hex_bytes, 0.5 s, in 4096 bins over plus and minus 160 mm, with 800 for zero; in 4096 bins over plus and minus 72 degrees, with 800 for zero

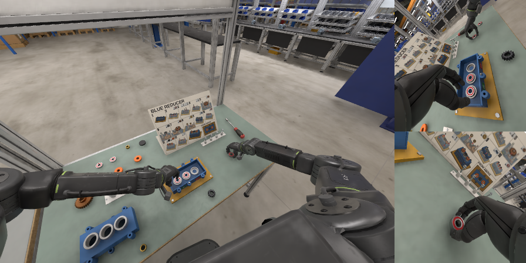R 213 689 475, 0 100 0, -54 0 84, 29, tips 13 19 104, 20 60 105, 5 61 105, -8 34 51, -18 33 46. L -110 580 257, 0 100 0, -46 0 -89, 26, tips 13 -20 105, 20 -59 105, 5 -59 105, -8 -34 55, -18 -33 50. Base. Head -20 45. Camera 1563, 0 71 70, 100 0 0

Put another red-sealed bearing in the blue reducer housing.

80B7FF671800800800D2C80080080080080080080080080080380A7D37FB80E7F1800800800800800800AA7800800800800800800800800800800800800800800800800800800800800
